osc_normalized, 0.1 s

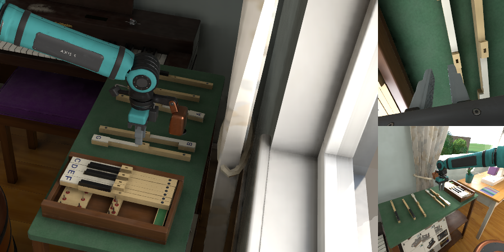R 729 -130 81, -1 -1 -100, 35 94 -1, 22. Camera 578 -1299 1137, 18 74 -65, 98 -17 9

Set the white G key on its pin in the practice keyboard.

[0.020, 0.033, -0.033, 0.000, 0.000, 0.000, 0.59]
